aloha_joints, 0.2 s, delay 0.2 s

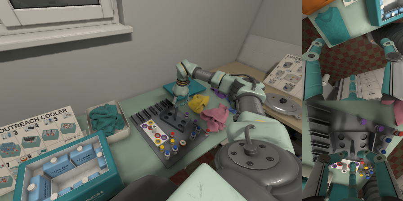R joints 57 70 -60 80 -133 105 -8, 452 -548 184, 0 0 -100, -95 31 0, 28, tips 0 -22 146, 19 11 146, -19 11 147. L joints -14 133 16 85 -85 112 -119, 411 464 542, 0 0 -100, 0 -100 0, 142, tips 0 82 147, 71 -41 147, -71 -41 147. Torso joints 487. Base. Head -38 41. Camera 91 -53 731, 59 -46 -66, -62 -79 0
[-0.242, 2.318, 0.286, 1.487, -1.483, 1.947, -2.075, 1.00, 0.000, 0.082, 0.147, 0.071, -0.041, 0.147, -0.071, -0.041, 0.147, 0.986, 1.230, -1.042, 1.400, -2.327, 1.828, -0.135, 0.20, 0.000, -0.022, 0.146, 0.019, 0.011, 0.146, -0.019, 0.011, 0.147, 0.487, 0.000, 0.000, 0.000, -0.665, 0.720]

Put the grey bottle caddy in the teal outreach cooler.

[-0.241, 2.318, 0.286, 1.487, -1.483, 1.947, -2.075, 1.00, 0.000, 0.082, 0.147, 0.071, -0.041, 0.147, -0.071, -0.041, 0.147, 0.921, 1.205, -1.034, 1.372, -2.308, 1.744, -0.110, 0.18, 0.000, -0.021, 0.147, 0.018, 0.011, 0.146, -0.018, 0.011, 0.147, 0.487, 0.000, 0.000, 0.000, -0.662, 0.720]
